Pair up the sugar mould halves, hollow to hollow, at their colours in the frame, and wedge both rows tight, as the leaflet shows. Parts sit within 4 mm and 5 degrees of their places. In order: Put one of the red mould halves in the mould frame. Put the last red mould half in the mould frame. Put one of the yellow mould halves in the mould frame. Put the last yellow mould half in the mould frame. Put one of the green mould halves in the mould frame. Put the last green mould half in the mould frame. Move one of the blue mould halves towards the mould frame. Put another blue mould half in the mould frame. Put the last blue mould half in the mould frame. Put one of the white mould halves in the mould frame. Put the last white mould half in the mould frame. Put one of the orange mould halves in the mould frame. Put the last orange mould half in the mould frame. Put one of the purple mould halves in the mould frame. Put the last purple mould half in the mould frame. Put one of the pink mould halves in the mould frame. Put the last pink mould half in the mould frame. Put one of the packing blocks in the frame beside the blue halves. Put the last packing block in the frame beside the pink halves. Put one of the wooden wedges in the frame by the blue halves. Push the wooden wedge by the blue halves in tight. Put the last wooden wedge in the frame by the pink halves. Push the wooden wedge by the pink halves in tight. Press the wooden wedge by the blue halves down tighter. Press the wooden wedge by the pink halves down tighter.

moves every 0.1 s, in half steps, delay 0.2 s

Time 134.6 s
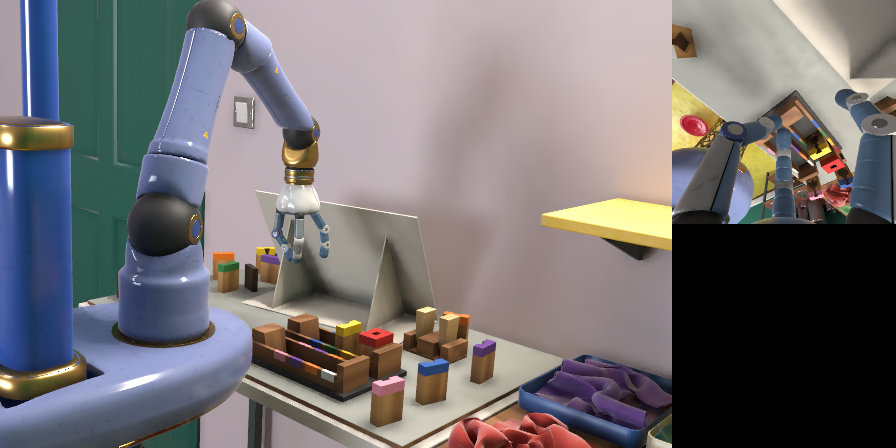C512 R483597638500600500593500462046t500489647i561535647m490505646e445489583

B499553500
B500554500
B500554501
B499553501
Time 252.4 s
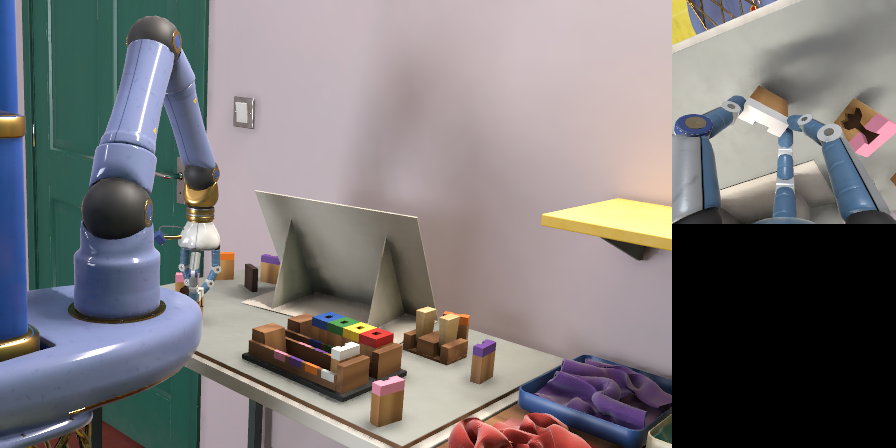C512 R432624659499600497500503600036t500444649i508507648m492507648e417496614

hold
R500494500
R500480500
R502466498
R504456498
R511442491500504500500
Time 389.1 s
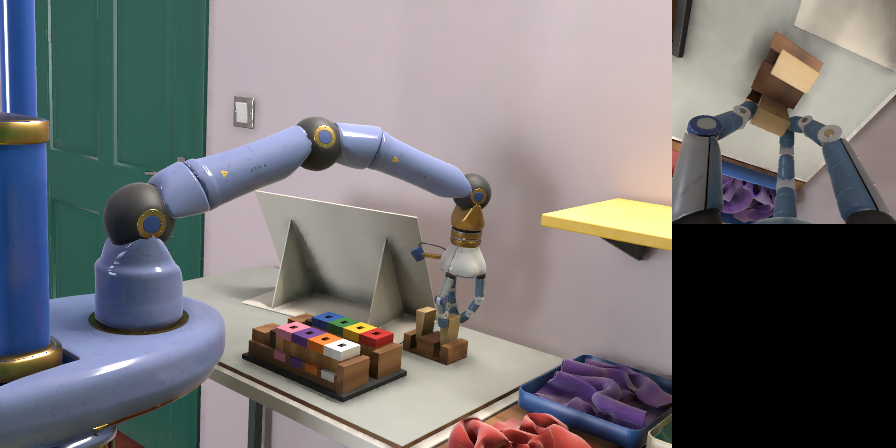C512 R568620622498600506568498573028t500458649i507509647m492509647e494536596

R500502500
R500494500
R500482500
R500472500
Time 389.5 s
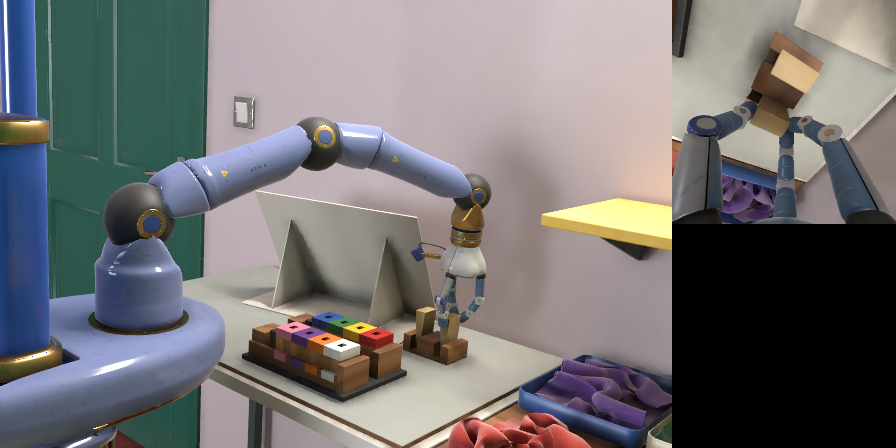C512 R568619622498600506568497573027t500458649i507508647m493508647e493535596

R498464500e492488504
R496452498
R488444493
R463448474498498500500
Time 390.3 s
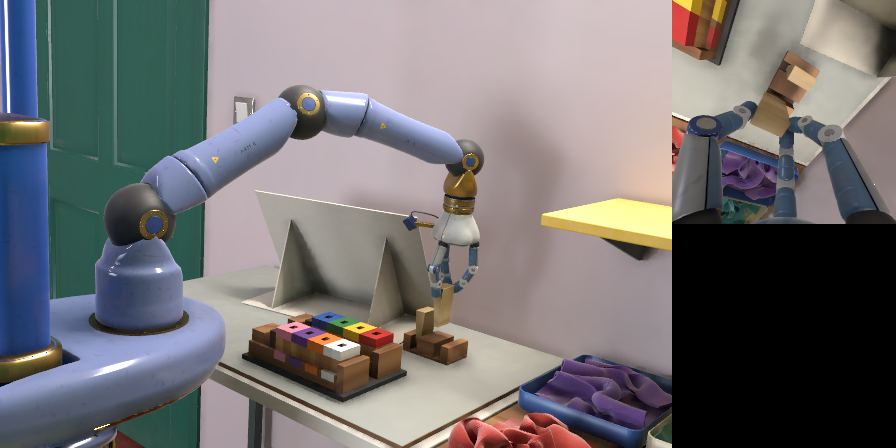C512 R556600614499600505568497574027t500458649i507508647m493508647e480514594

R395494512494500500500
R394498528494500498500
R398500534
R400500538496502500500e428466504
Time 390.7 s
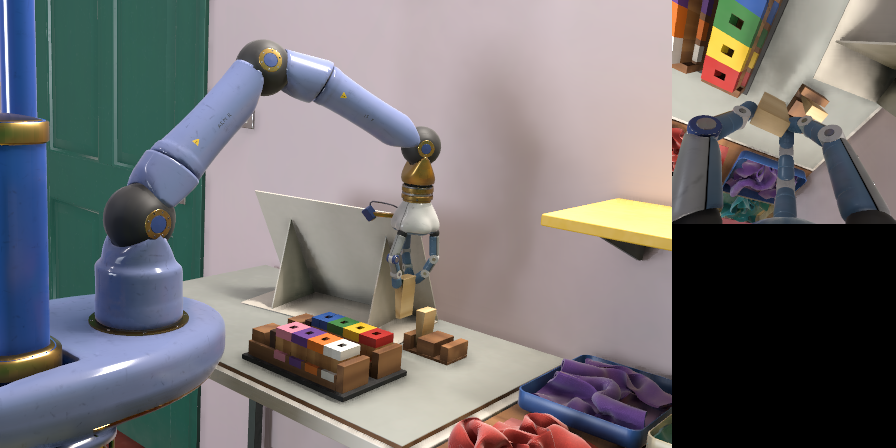C512 R537598614501600502568497574027t500458649i507508647m493508647e463500593

R398498538496502498500
R398496536494500498500
R404498529
R423506518498500500500
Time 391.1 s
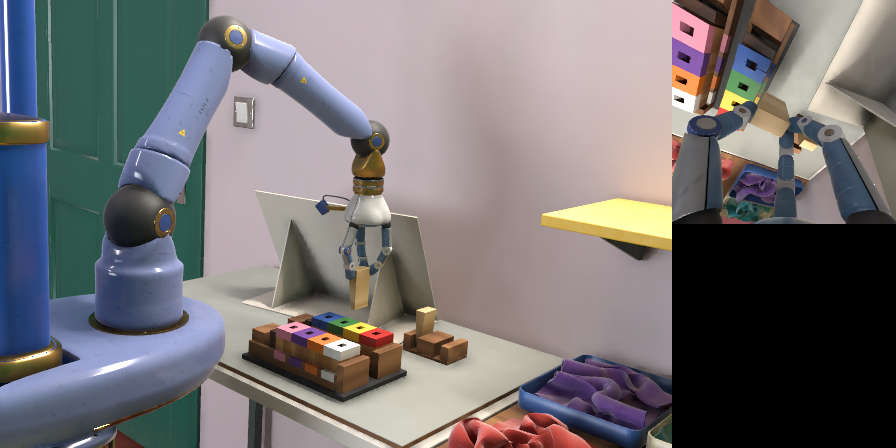C512 R515597622504600500568497573027t500458649i507508647m493508647e447492592

R440512505498502500500
R458518492
R475520487
R489514489
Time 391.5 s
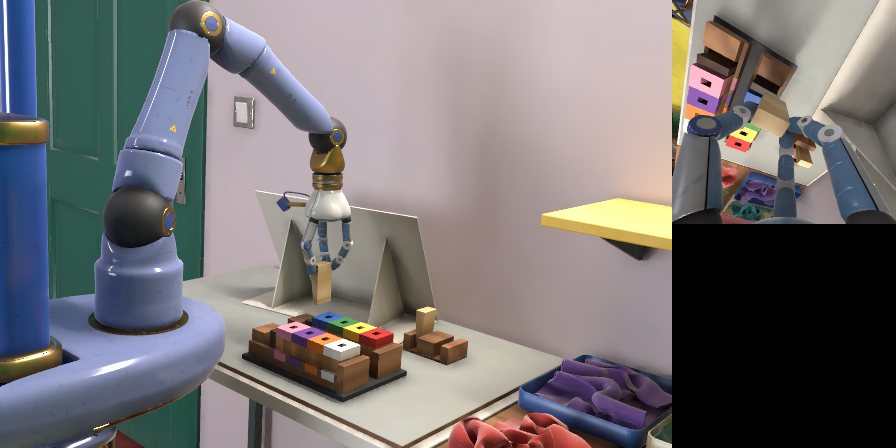C512 R499598625505600498569498573027t500458649i507508647m493508647e440489588

hold
hold
hold
R502508498500498504500
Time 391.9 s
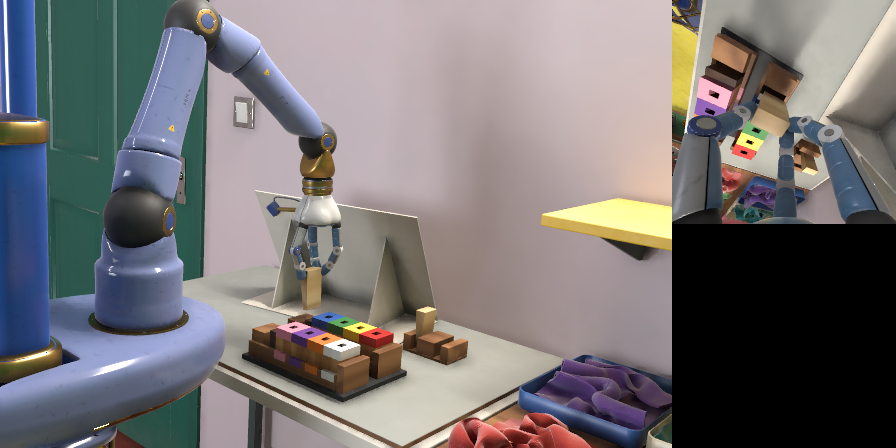C512 R497600623505600498569498573027t500458649i507508647m493508647e440489588

R504512498500498506500
R504514498
R502516498
R500516498
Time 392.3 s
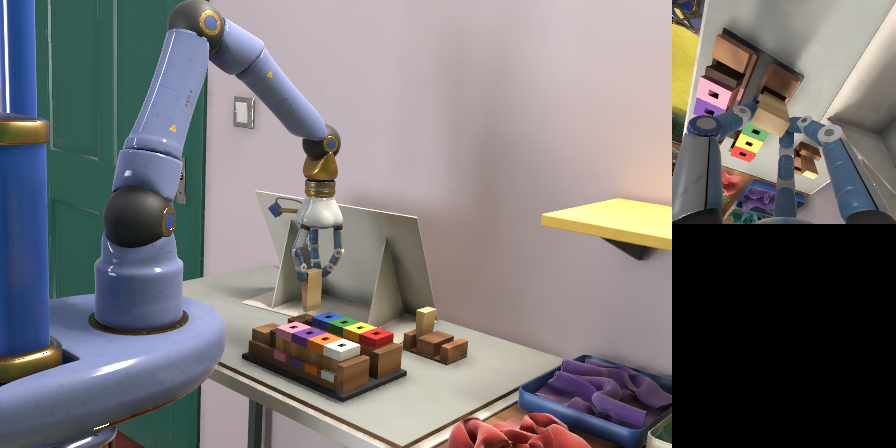C512 R498601623502600498568500573027t500458649i507508647m493508647e441489589

R500518498
R500520498
R502522496
R502522498
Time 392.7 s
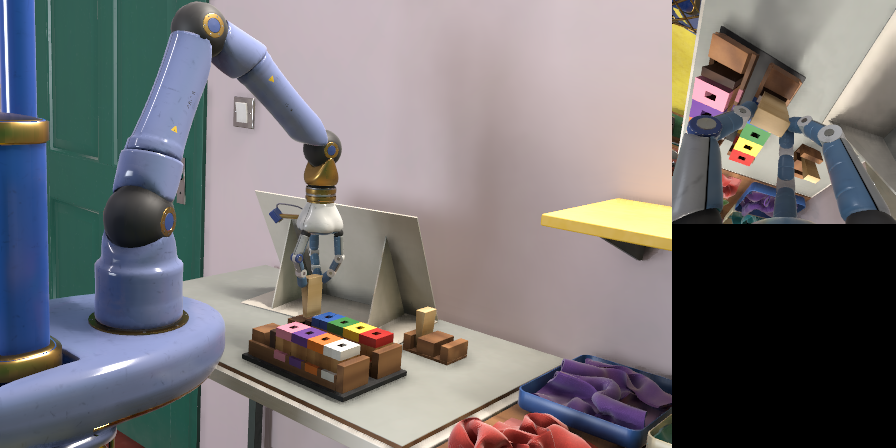C512 R498604622502600498568500573027t500458649i507508647m493508647e442490591

R502522500
hold
hold
R500504500
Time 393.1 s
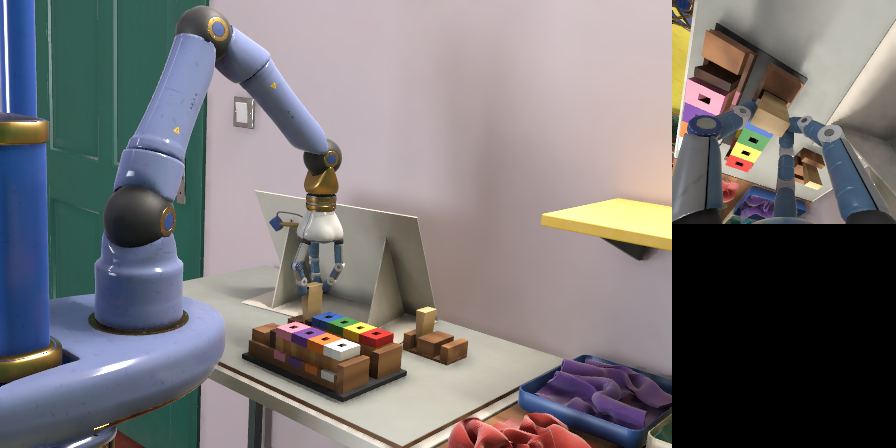C512 R498608622502600498568500573027t500458649i507508647m493508647e444492593

hold
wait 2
R500510498
R500518498502500498500
R500522500
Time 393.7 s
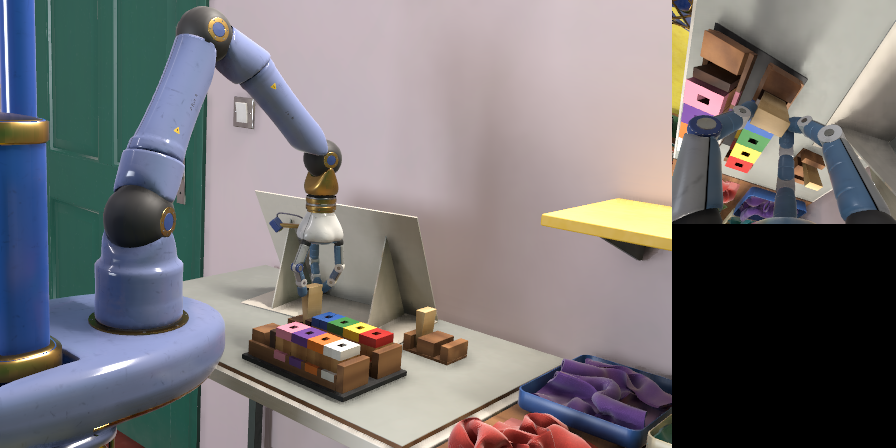C512 R498608622502600498568500573027t500458649i507508647m493508647e444492593

R500520500500500500500
R500518500
R500518500
R500518500
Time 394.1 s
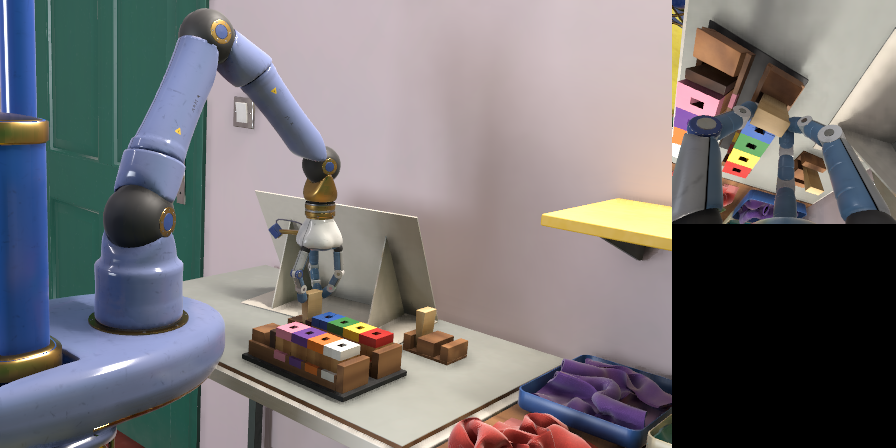C512 R498612622502600498568499573027t500458649i507508647m493508647e445493594

R502516500
R502512500
R500510500
R498510498
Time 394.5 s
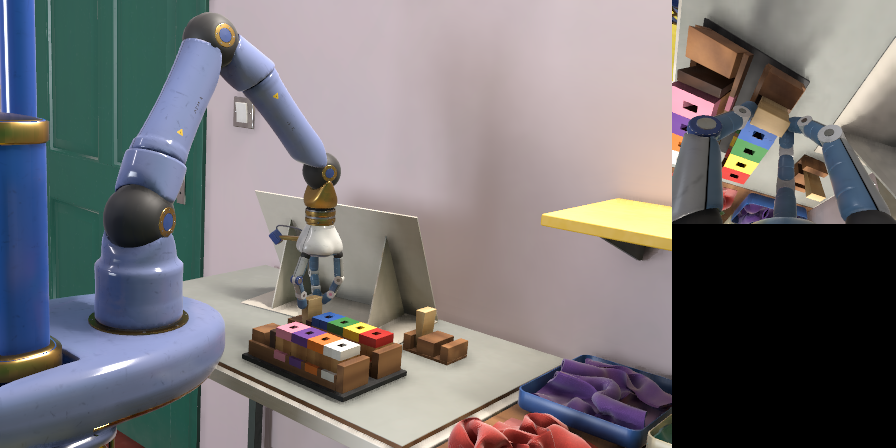C512 R499615622502600498568500573027t500458649i507508647m493508647e446494596

hold
R500506500
hold
hold
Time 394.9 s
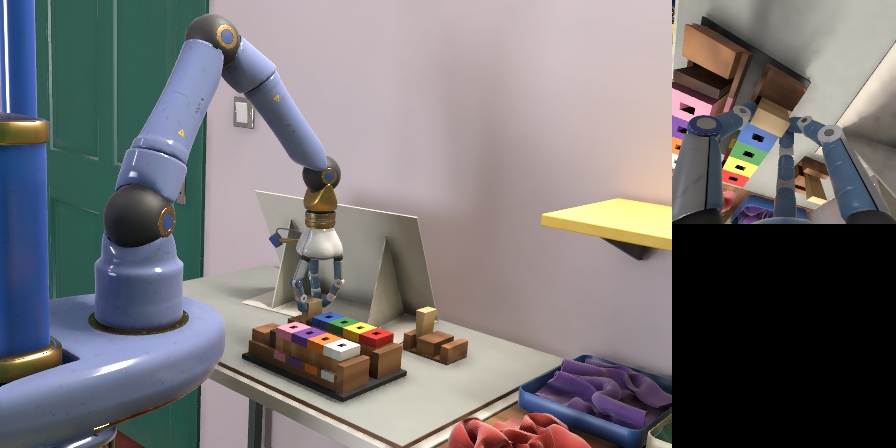C512 R498616622502600498568499573027t500458649i507508647m493508647e447495596

hold
R500506500
R500510500
R500512500
R500510500
R500510500
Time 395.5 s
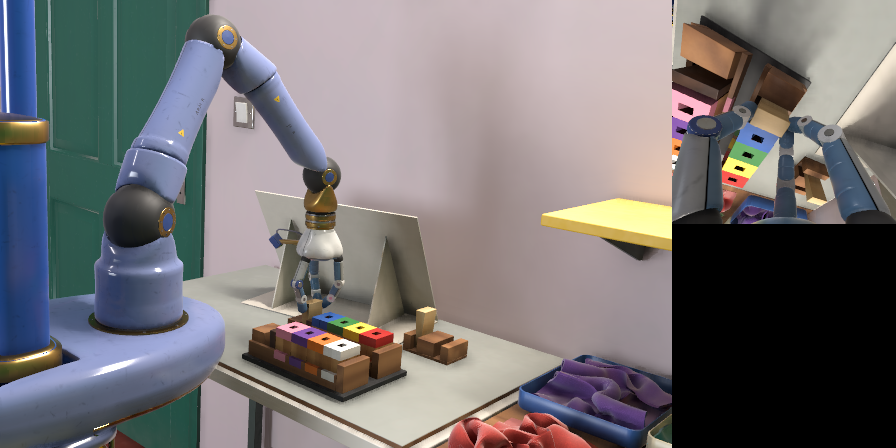C512 R499616622502600498568500573027t500458649i507508647m493508647e447495597

R500512500
hold
hold
hold
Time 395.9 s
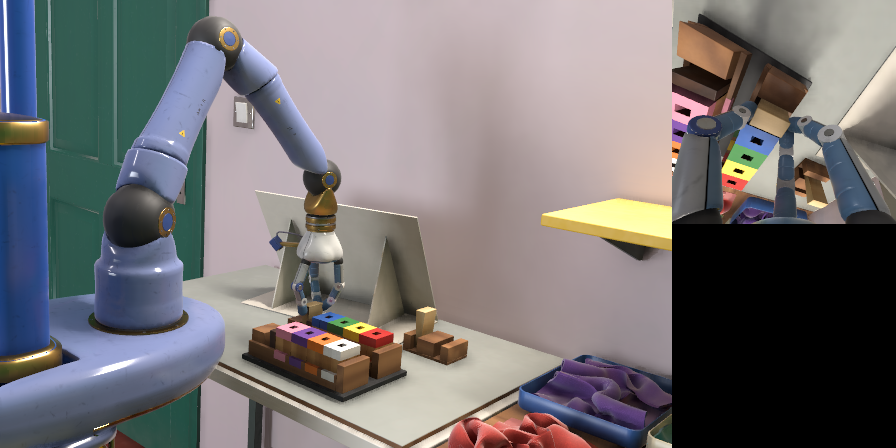C512 R499617622502600498568500573027t500458650i507508647m493508647e448495597

Rt500521498i498492497m503491497
Ri497487495m505487495
Ri496483494m506483493
Ri494481492m508480491
Ri492480491m509480490
Ri491480490m509479489
hold
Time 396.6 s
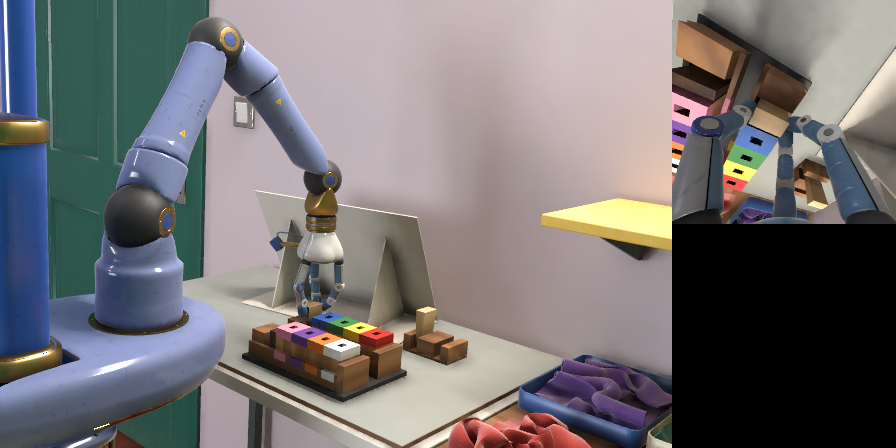C512 R499617622502600498568500573025t500456651i507506646m493506647e448496597

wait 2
R498510498
R498512496
R498514496
R500516498
R500518498
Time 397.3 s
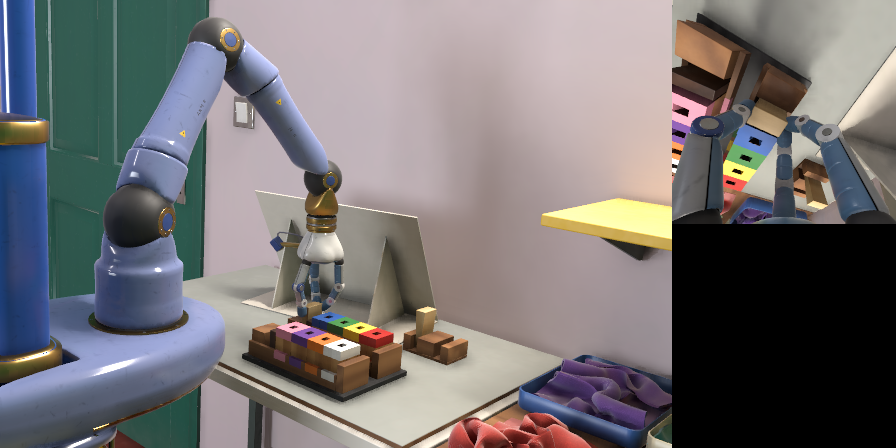C512 R499618622502600498568500573025t500455651i506504646m493504646e448496597

R498520496
R498520496
R498520498
hold
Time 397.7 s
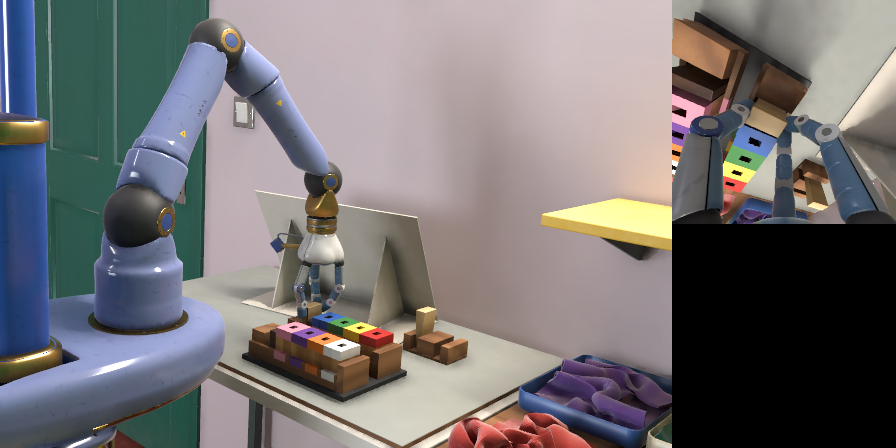C512 R499619622502600498568500573024t500454651i506504646m494504645e449496598

hold
hold
R496512496
R496508496
R498506498
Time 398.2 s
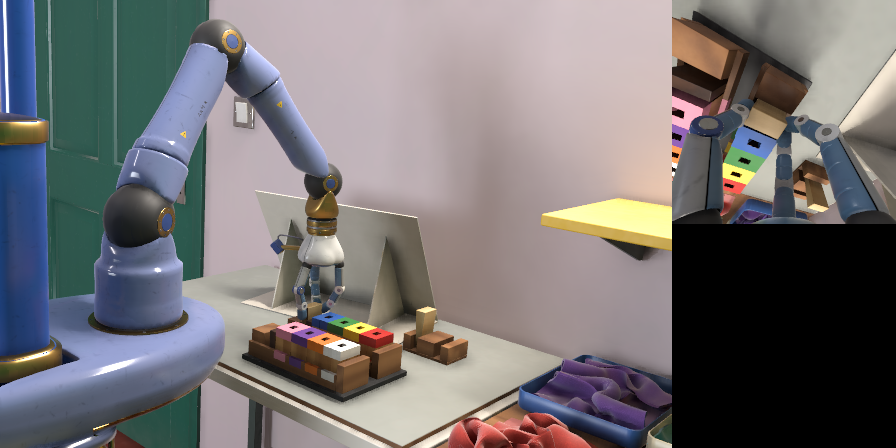C512 R499619622502600498568500573024t500454651i506504646m494504645e449496598

R498504498
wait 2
Rt500503500i503501500m497501500
Rt500477496i507504500m493504500
Rt500476496i508504500m492504500
Rt500476495i509503499m491503499
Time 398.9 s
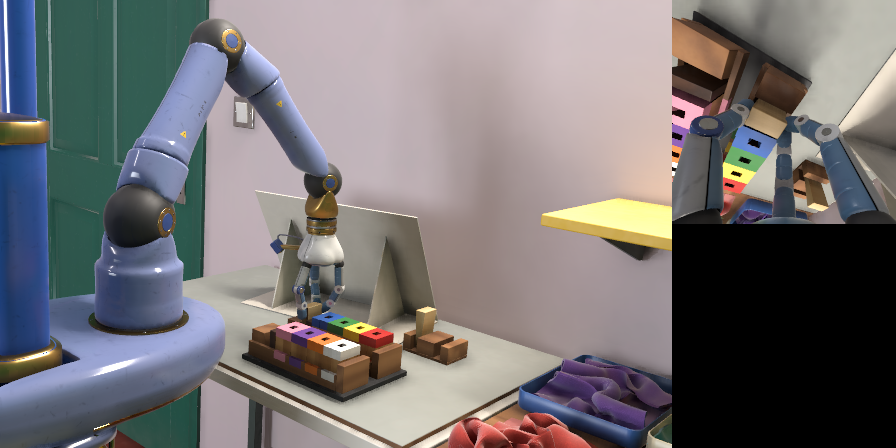C512 R499619622502600498568500573027t500453651i507505646m493505646e448496598

Rt500494499i505501500m495501500
Rt500506501i498499501m502499501
Rt500515501i495498501m505498501
Rt500515500m505498501
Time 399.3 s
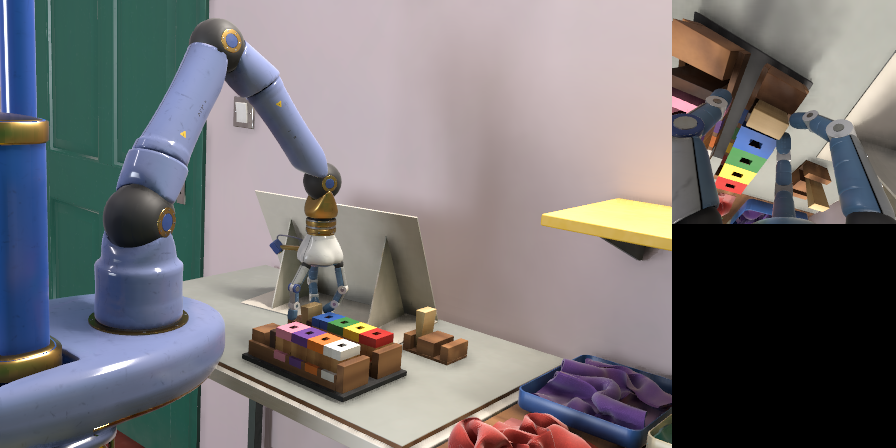C512 R499619622502600498568499573053t500431648i515508646m485508645e448496598

Rt500511499
Ri497498500m504498500
Ri496497500m504497500
Ri496497500m504496499
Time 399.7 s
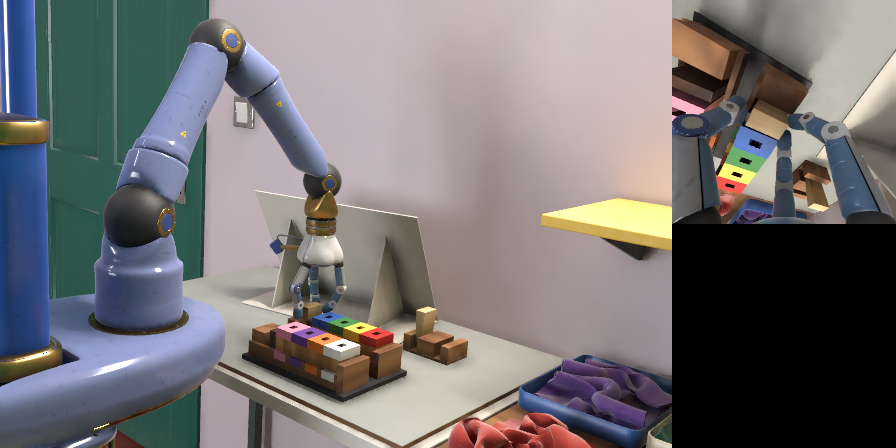C512 R499619622503600498568499573037t500447647i511507647m489507647e448496598

Ri496496499m503496498
R500500502i498497499
R502496502i500497498m500496498
R502490502i502499498m497498498e490496501
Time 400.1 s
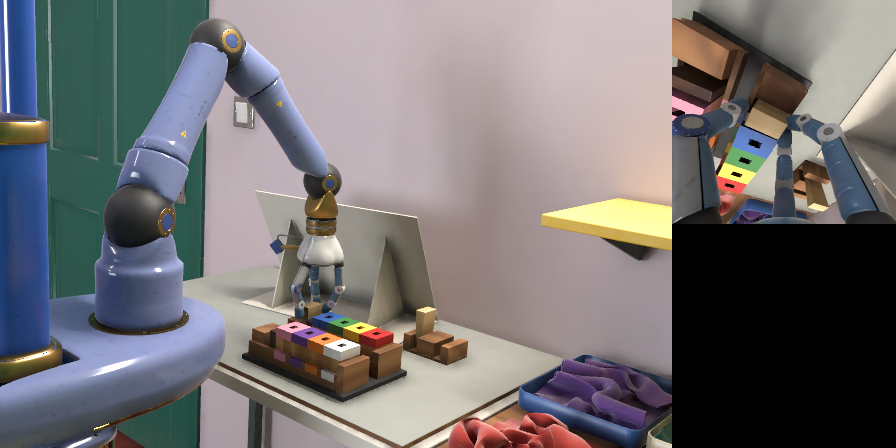C512 R499619622503600499568499573032t500447647i508505647m492505647e448496598

R500484500
R498476500
R496472498i501502501m499504503
R491480489498500498500
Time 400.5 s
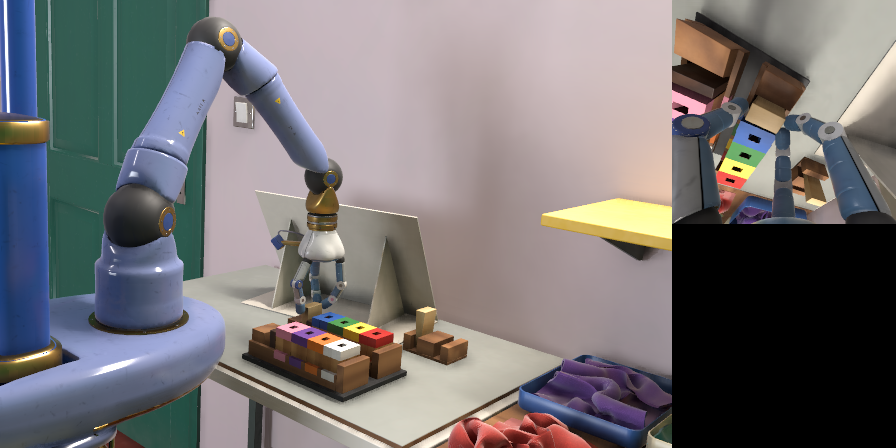C512 R499615622502600498568499573033t500447647i509504645m490504645e446494597

R485490483496500496500t500501500m500502502
R483496481494498496500t500502500
R485500485494498498500m501499499
hold
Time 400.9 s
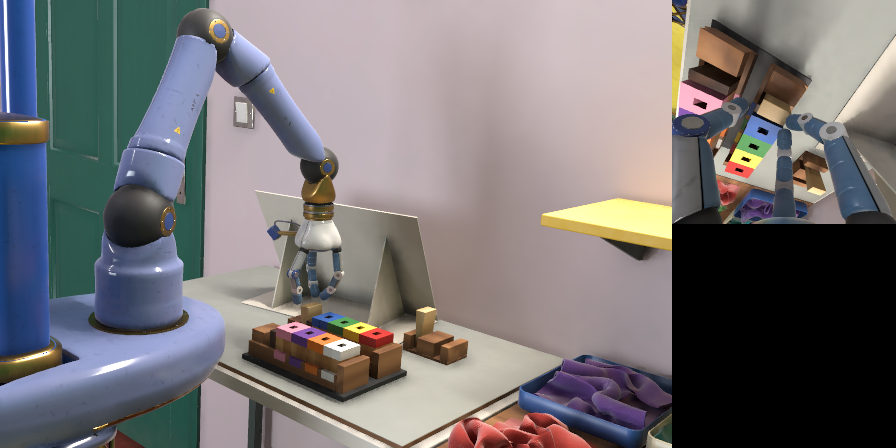C512 R497611620505600497568499573035t500448647i510506646m489507647e442491593

R498504498
hold
hold
R500504500500500498500t500512500i496497500m505497499
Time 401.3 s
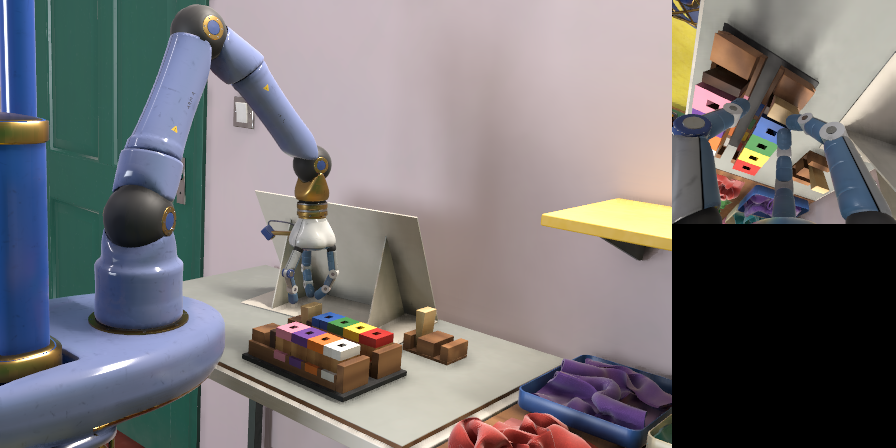C512 R495611618505600495567500574034t500449647i510506646m490506647e441491593

Rt500518502
Rt500512504i496498499
Rt500513502
Rt500517500
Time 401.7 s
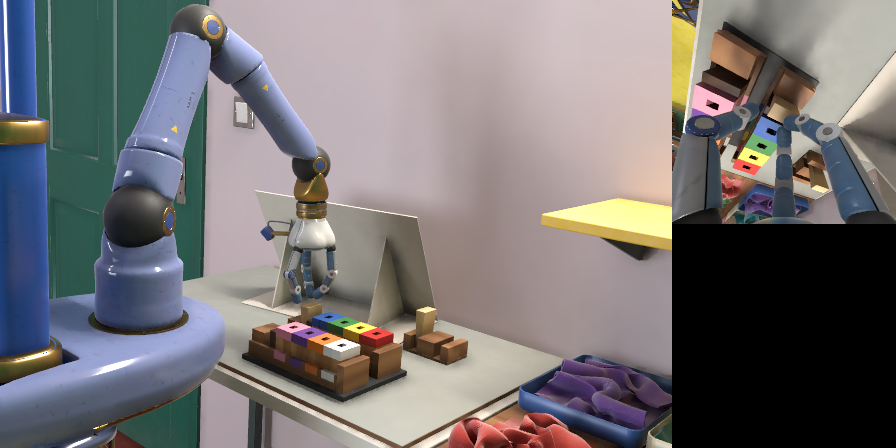C512 R496611618506600495567500574018t500464650i507503646m493504646e441491593

Rt500519498
Rt500520496
Rt500515496
hold
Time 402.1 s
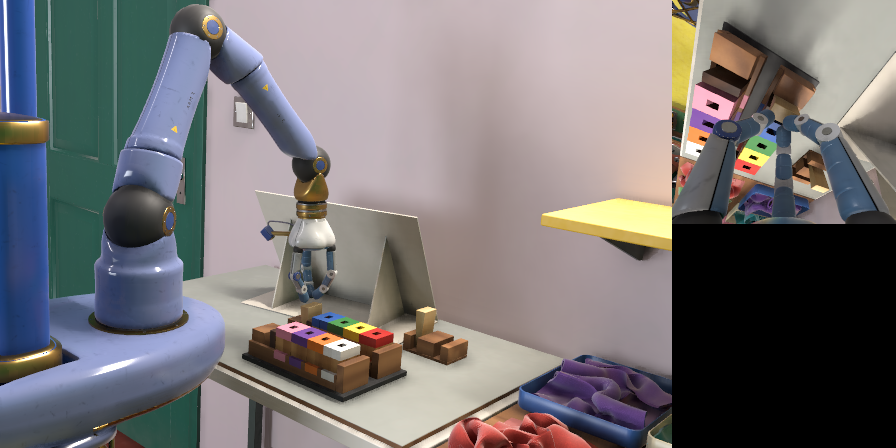C512 R496611618506600495567500574002t500488648i507503646m493503646e441491593

hold
Rm501499499
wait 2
R500510500
R500518500
R498518500
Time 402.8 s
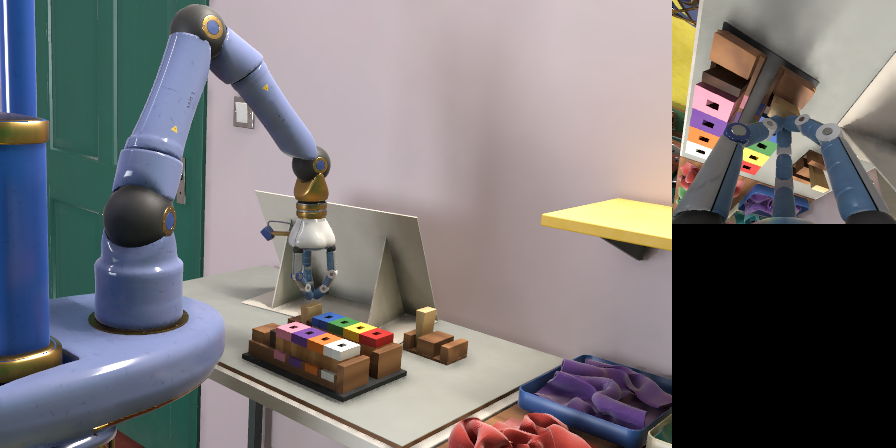C512 R495611618506600495567500574000t500492647i507504646m493504646e441491593

R498514500
R500512500
R502512500
R502514500t500503499m502499499
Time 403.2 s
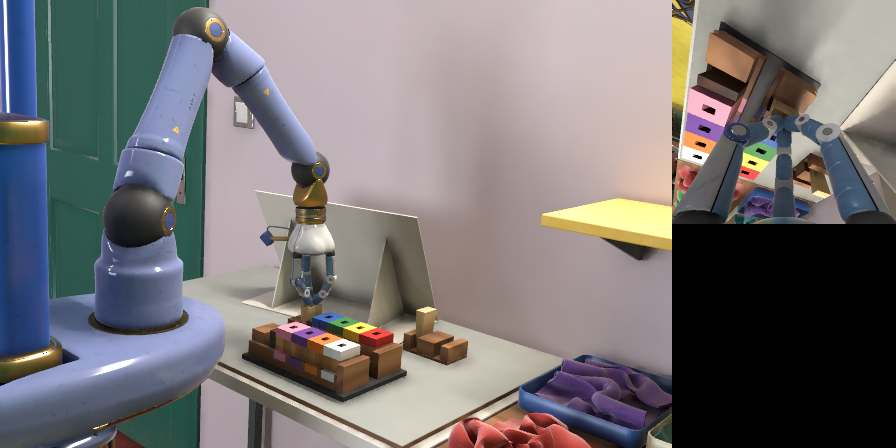C512 R495614618506600495567500574000t500492646i507504646m493504646e442492595

R502516500t500505498i496498498m503498499
R502520500t500506497i495497497m504497498
R502520500t500507497i495496497
Ri494495497m505496498
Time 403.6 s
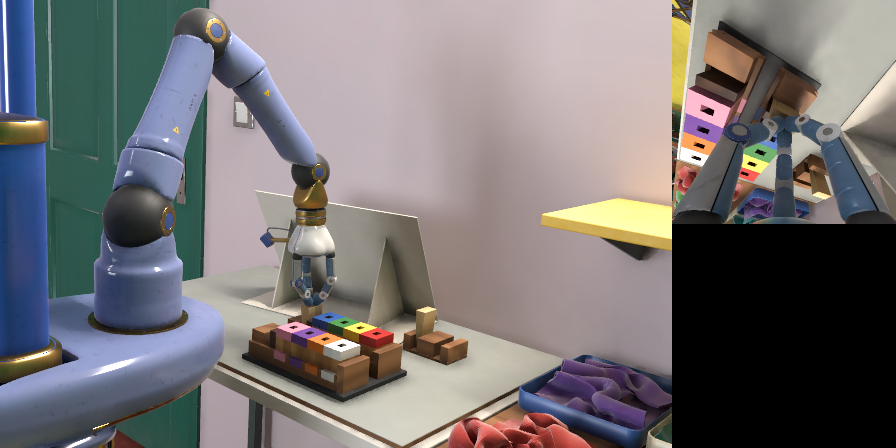C512 R495614618506600495567499574000t500493646i507504646m493504646e442492595

R502520500t500508497m505495498
hold
Rt500501499i498498499m502498499
R502522500i499499499m502497498
R502524500m503496498
R502526500t500503499i498498499m504496498
R502528500t500504500i496498500m505495499
R502532498t500505500i495497500m506494498
hold
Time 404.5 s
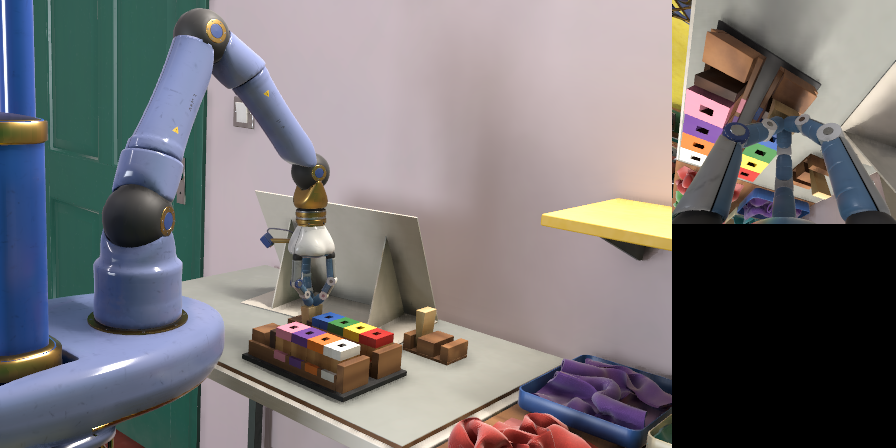C512 R495614618506600495567499574000t500493645i506504645m494504645e443493595

Rt500501499
hold
R500530498
Ri497499499m504496498
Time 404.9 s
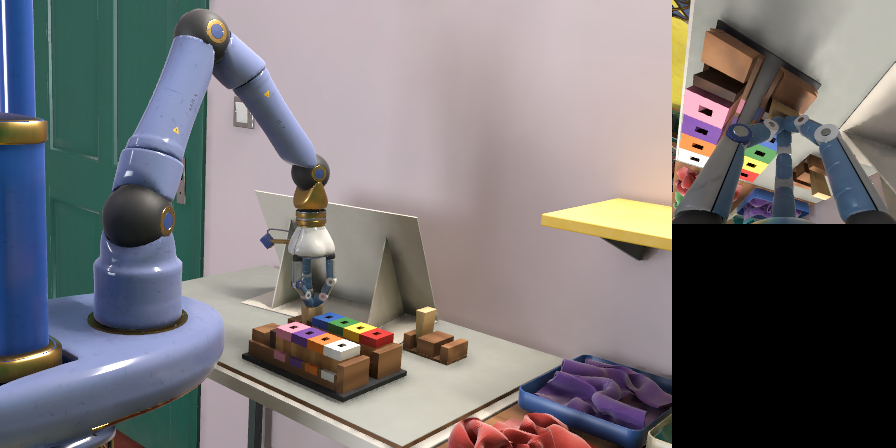C512 R496615618506600496567499574000t500493646i506503646m494503646e443493595

Rt500502499
Rt500501499
R500530496
R500532496
R498534496
R498536496
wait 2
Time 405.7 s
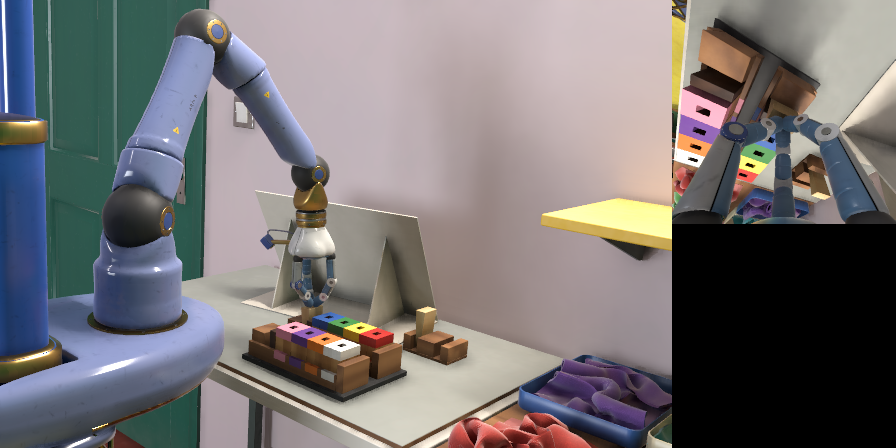C512 R496615619507600496567498574000t500492645i506502645m494502645e443493595

R498530498t500501500
R498522498i498500500m503498499
R496514498
R496506498
R498500500
R500494500
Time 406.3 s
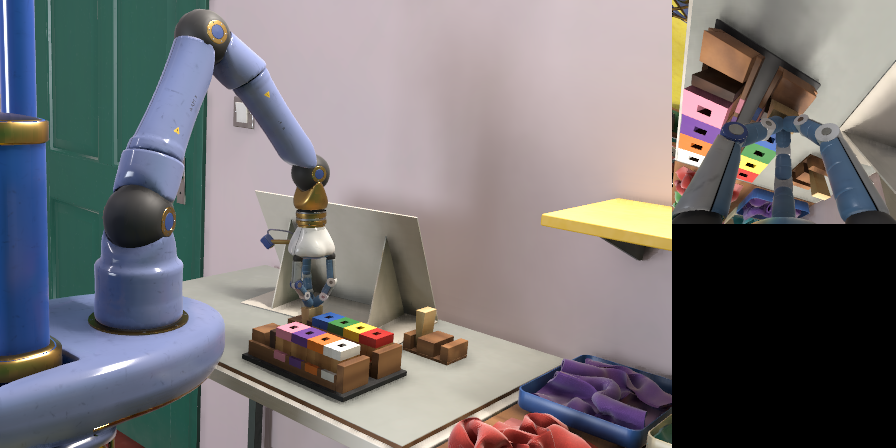C512 R495615618506600495567499574000t500491646i506503646m493503646e442493595

R502492502
R502494502
hold
hold
